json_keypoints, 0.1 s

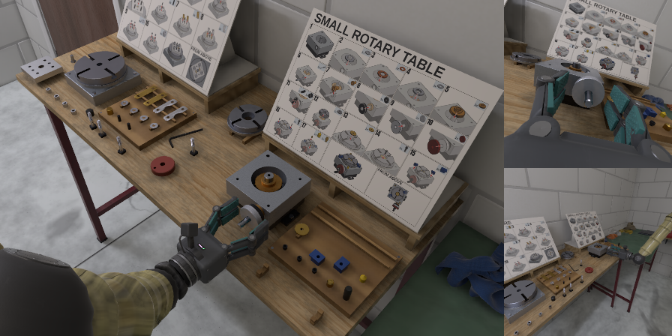R 607 -569 921, 100 -7 -1, -7 -100 0, 73. Base. Camera 181 -946 1650, 53 45 -71, 65 -76 0
{"arm": {"points": [487.4, -560.2, 921.4, 610.4, -522.7, 920.8, 603.8, -615.1, 920.6]}, "base": [0.0, 0.0, 0.000]}

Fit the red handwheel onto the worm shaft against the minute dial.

{"arm": {"points": [484.1, -560.1, 922.7, 607.1, -522.4, 922.2, 600.5, -614.9, 921.9]}, "base": [0.1, 0.0, 0.001]}
